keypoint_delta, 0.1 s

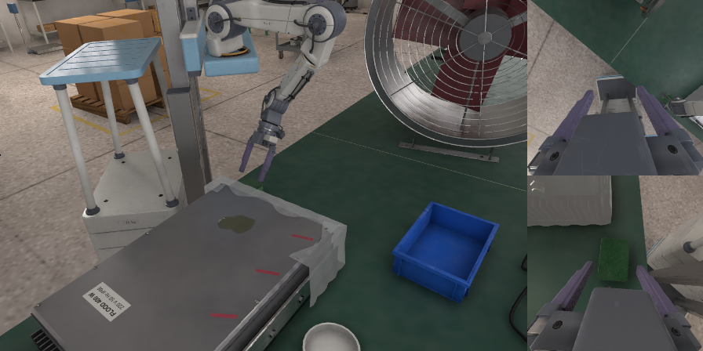R -73 630 1034, -39 84 -38, -70 0 72, 80. L 196 218 1429, 0 100 0, 10 0 -100, 80. Camera 698, -3 53 85, 100 5 0

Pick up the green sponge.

R492522491503500499501500497 L500500500
